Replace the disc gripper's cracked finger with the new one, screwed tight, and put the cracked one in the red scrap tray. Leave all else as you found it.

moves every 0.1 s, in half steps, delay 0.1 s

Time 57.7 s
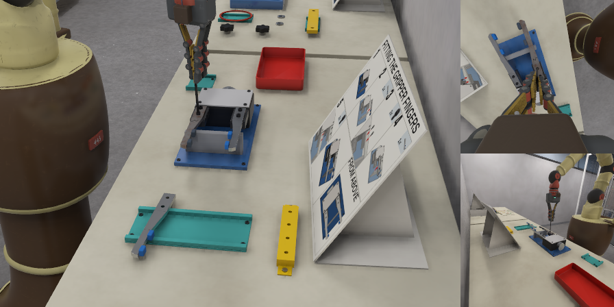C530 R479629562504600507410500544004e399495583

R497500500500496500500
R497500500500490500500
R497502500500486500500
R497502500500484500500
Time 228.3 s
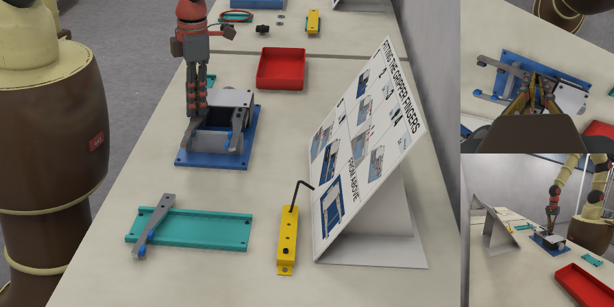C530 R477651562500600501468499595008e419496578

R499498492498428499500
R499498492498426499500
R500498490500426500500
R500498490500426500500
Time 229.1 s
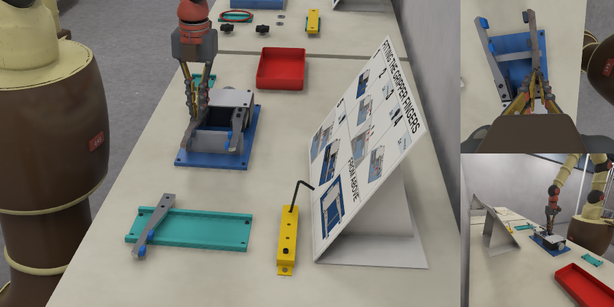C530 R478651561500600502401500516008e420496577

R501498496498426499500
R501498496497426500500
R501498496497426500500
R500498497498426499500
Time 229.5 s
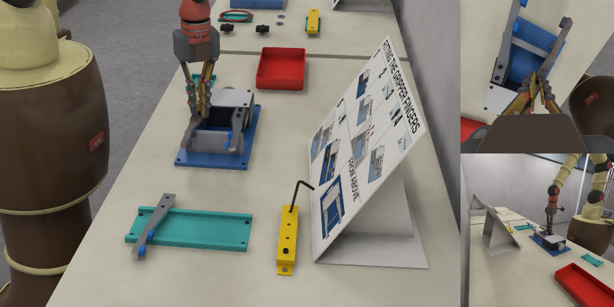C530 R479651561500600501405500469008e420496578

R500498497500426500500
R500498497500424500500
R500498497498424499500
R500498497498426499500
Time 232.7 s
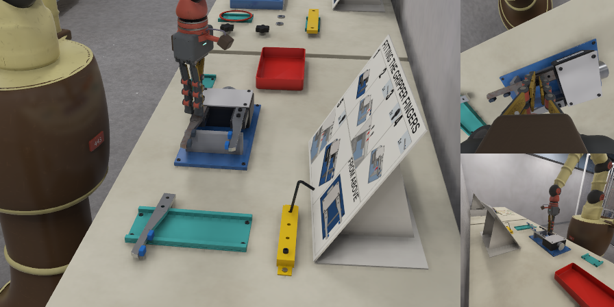C530 R478650563500600501547499588008e419496578

hold
hold
R495498496500502500500
R497498497500514500500
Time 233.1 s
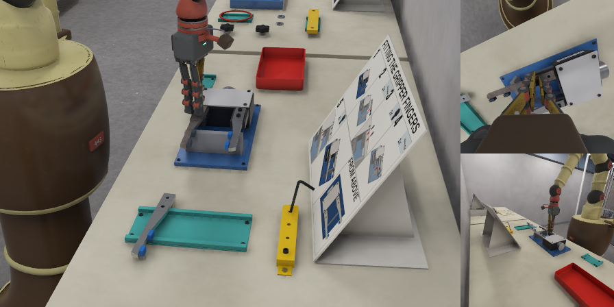C530 R478650563500600500547500588009e419496579

R497498500499528502500
R499498504499546502500
R500498503500562500500
R500498503498578499500
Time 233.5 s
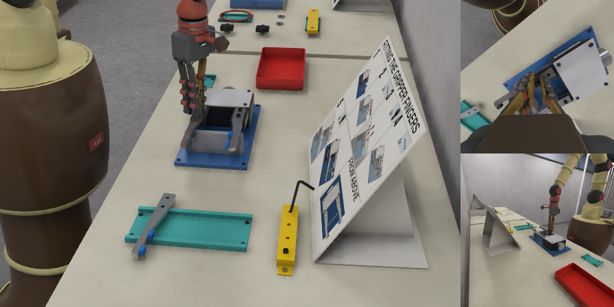C530 R478651563499600500568501573014e419496579

R500498500498590499500
R502496501500596500500
R503496500500596500500
R504498498500596500500
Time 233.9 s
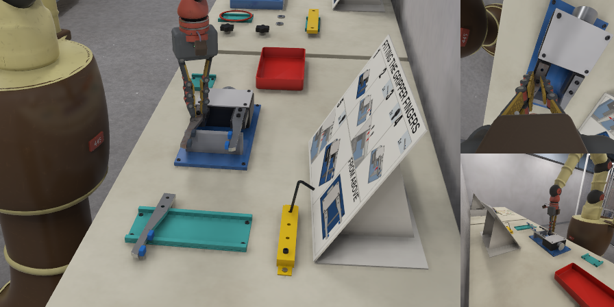C530 R478650563499600500599501515014e420496579

R503498497500596500500
R503496497500596500500
R503496497500596500500
R501496496500596500500
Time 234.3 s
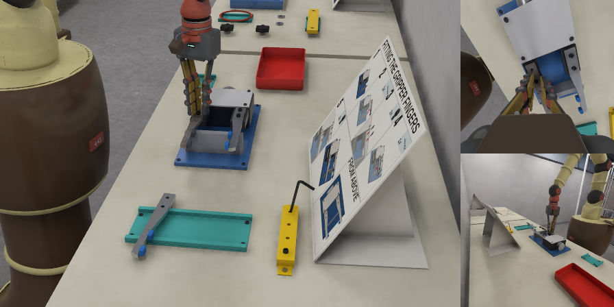C530 R479650563499600500584501446014e420496579

R499498494500596500500
R499498494500596500500
R501498496500596500500
R499498494500596500500
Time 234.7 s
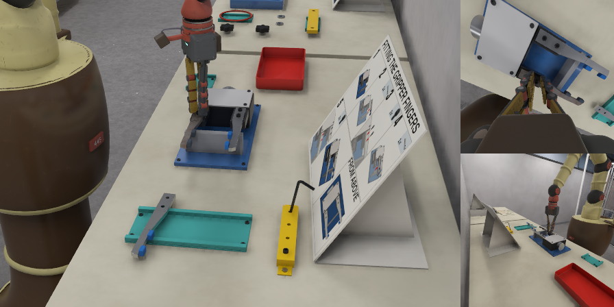C530 R480650562499600500528501404014e421496579

R497496495500596500500
R497496495500596500500
R497496495500596500500
R494498495500596500500
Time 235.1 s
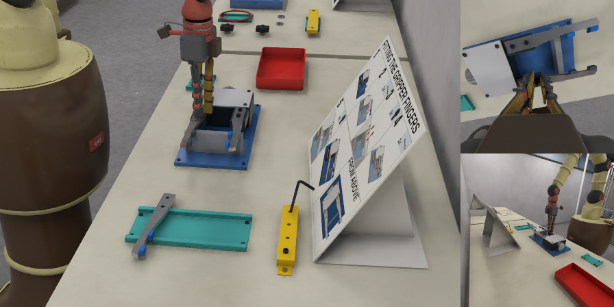C530 R480650561499600501458501409014e421496578

R494498495500596500500
R493498496500596500500
R493496496500596500500
R493496496500596500500
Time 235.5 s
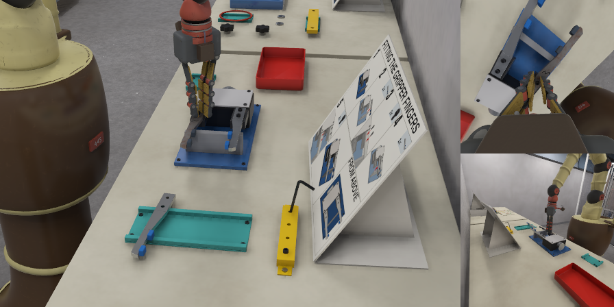C530 R479651561500600501409500459014e421496578

R493498499499596502500
R492498501499596502500
R493498502498596499500
R493496502498596499500
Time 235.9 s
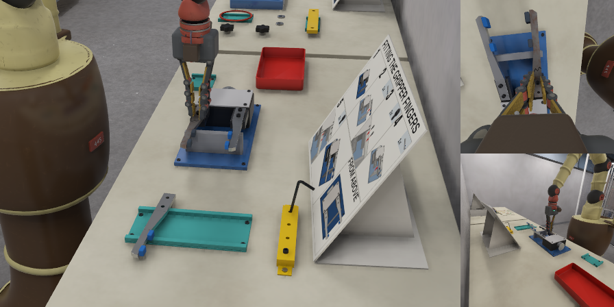C530 R478651561500600500404500529014e420496578

R493496502500596500500
R493496502500596500500
R496498502500594500500
R497498503500584500500
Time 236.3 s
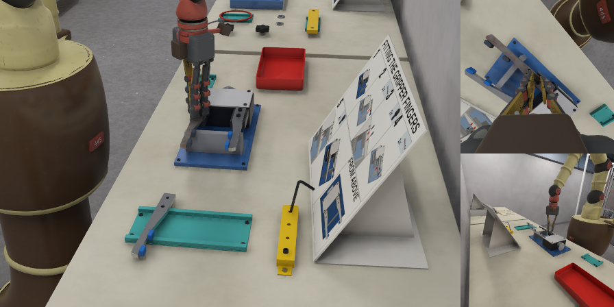C530 R477651561500600500447500585014e420496578

R497498503500570500500
R496496502498554499500
R497496500498538499500
R497496500500520500500
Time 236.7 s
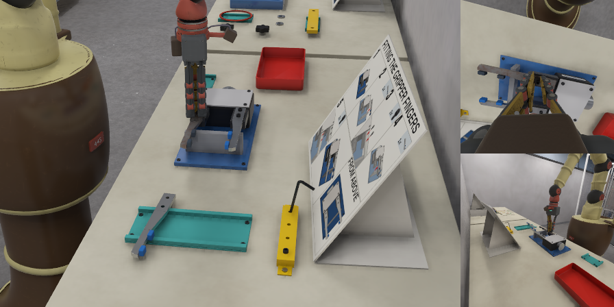C530 R477651562500600499493501600014e419496579

hold
hold
hold
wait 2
R497496500501500498493
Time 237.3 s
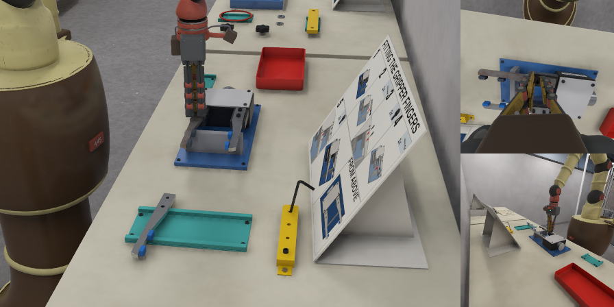C530 R477651562500600500498500600014e420496579

hold
R497498500
R497498500
hold
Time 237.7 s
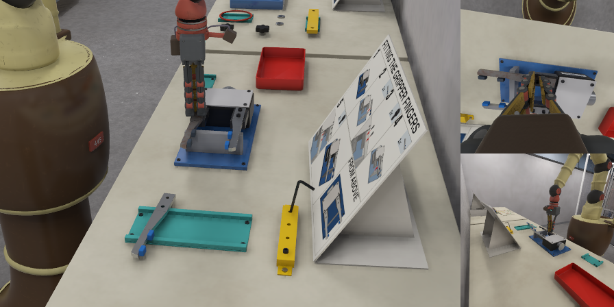C530 R477651562500600500498500600009e419496579

hold
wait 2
R498496499500498500500
R498498499500490500500
R498498499500478500500
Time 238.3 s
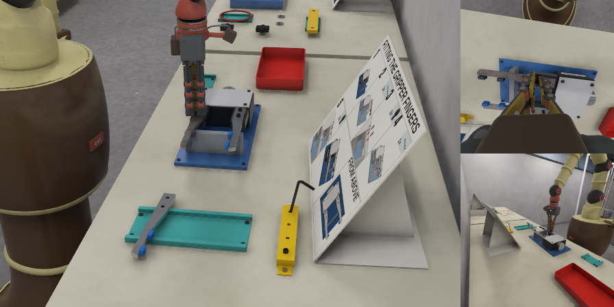C530 R477651562500600500497500600009e419496579

R500498497500464500500
R500498497500452500500
R500498497500440500500
R500498497501432498500
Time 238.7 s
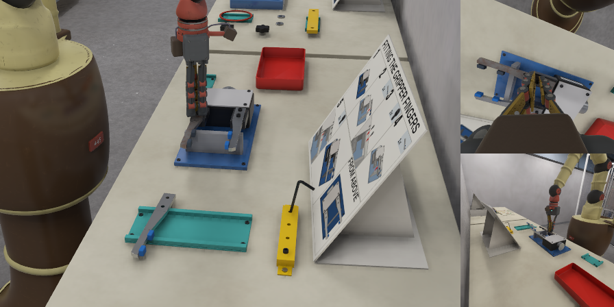C530 R477651562500600500478500597009e420496579

R501498496501428498500
R501498496501428498500
R501498496500428500500
R501498496498428499500
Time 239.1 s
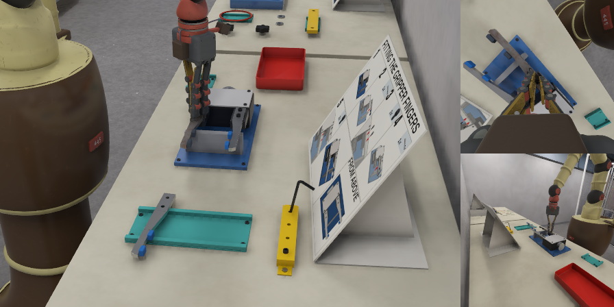C530 R478651561500600501428500570009e420496578

R501498496500426497500
R501498496501426498500
R503498497500428500500
R503496497500428500500
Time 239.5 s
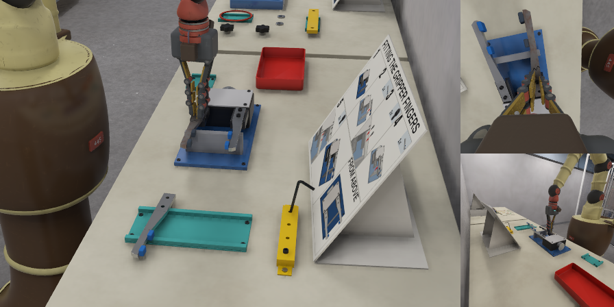C530 R478651561500600501402500522009e420496578

R503496497500426500500
R501496498501426498500
R501496498500428497500
R501496498498428499500
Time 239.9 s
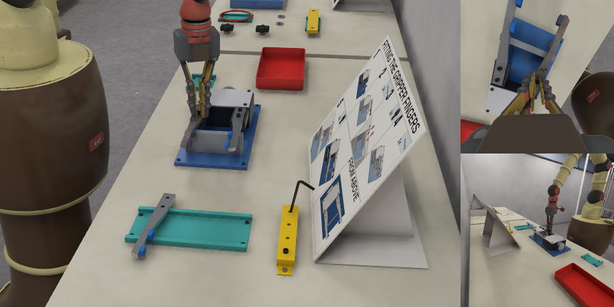C530 R479650561499600501405500468009e421496578

R503498500500426500500
R502498501500426500500
R500498503501428498500
R499498502501428498500
